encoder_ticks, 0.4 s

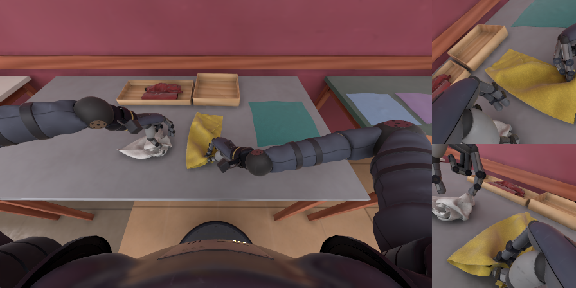R joints 76 39 -109 130 3 -50 112, 414 27 36, 7 51 -86, 91 33 27, 0, tips 15 35 125, 23 48 125, 6 49 124, -10 43 56, -22 41 51. L joints 112 69 -122 129 75 -39 39, 446 186 103, -7 -16 -98, -86 50 -2, 44, tips 15 -17 124, 23 -77 125, 7 -77 125, -10 -40 66, -21 -39 59. Torso joints 621. Base. Head 0 54. Camera 123 0 522, 58 0 -81, 0 -100 0
2911,2492,807,3533,2084,1475,3317,0,15,35,125,23,48,125,6,49,124,-10,43,56,-22,41,51,3327,2830,662,3512,2899,1599,2492,44,15,-17,124,23,-77,125,7,-77,125,-10,-40,66,-21,-39,59,621,0,0,2048,2048,2667

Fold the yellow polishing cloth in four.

2911,2492,808,3533,2085,1475,3317,0,16,50,120,22,44,123,6,46,123,-10,43,56,-21,41,52,3305,2806,670,3546,2788,1569,2628,45,15,-17,124,23,-77,125,7,-76,125,-10,-40,66,-21,-39,59,621,0,0,2048,2047,2667
